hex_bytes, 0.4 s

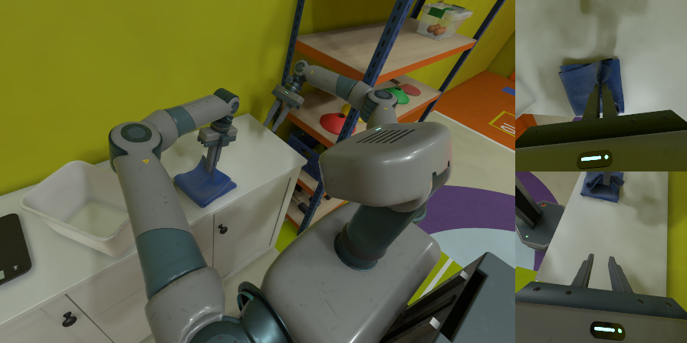R 136 645 938, -41 81 -42, -72 0 70, 36. L -84 685 695, -15 98 -14, 73 21 66, 6. Camera 739, 9 70 71, 99 -13 0

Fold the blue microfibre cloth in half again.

800800800800800800B877FA86C86872A8167FDF66
